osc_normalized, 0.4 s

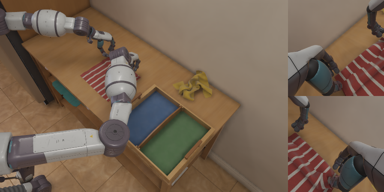R 895 -86 78, 0 1 -100, 97 24 0, 25, tips 21 36 153, 30 81 154, 6 80 155. L 900 144 79, 0 -1 -100, -98 22 0, 25, tips 21 -35 153, 30 -81 155, 6 -81 155. Base. Camera 292 -819 1114, 41 42 -81, 71 -70 -1

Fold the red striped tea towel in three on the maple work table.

[0.165, 0.013, -0.140, -0.006, 0.073, -0.267, 0.59, 0.000, 0.000, 0.000, 0.000, 0.000, 0.000, 0.000, 0.000, 0.000, 0.183, 0.007, -0.123, 0.010, 0.064, 0.249, 0.59, 0.000, 0.000, 0.000, 0.000, 0.000, 0.000, 0.000, 0.000, 0.000, 0.000, 0.000, 0.000]
